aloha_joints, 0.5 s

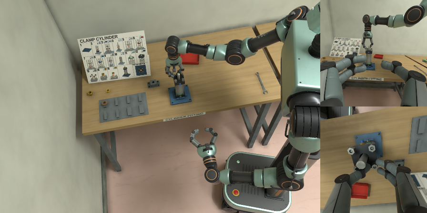R joints 41 2 55 2 -96 -17, 623 -260 1040, 0 0 -100, 96 27 0, 12, tips 0 -15 145, 12 13 146, -12 15 147. L joints -11 11 83 114 -73 -20, 422 95 1080, 37 -92 11, -93 -37 0, 29, tips 0 24 129, 12 -23 131, -12 -23 131. Torso joints 943. Base. Camera 371 761 2317, 19 -52 -84, -97 -21 -9
[-0.187, 0.191, 1.457, 1.982, -1.266, -0.352, 0.23, 0.000, 0.024, 0.129, 0.012, -0.023, 0.131, -0.012, -0.023, 0.131, 0.719, 0.041, 0.961, 0.029, -1.679, -0.299, 0.10, 0.000, -0.015, 0.145, 0.012, 0.013, 0.146, -0.012, 0.015, 0.147, 0.943, 0.000, 0.000, 0.000]

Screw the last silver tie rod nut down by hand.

[-0.187, 0.191, 1.457, 1.982, -1.266, -0.352, 0.23, 0.000, 0.024, 0.129, 0.012, -0.022, 0.131, -0.012, -0.023, 0.130, 0.717, 0.042, 0.966, 0.029, -1.683, -0.811, 0.11, 0.000, -0.016, 0.145, 0.012, 0.015, 0.146, -0.012, 0.016, 0.147, 0.943, 0.000, 0.000, 0.000]
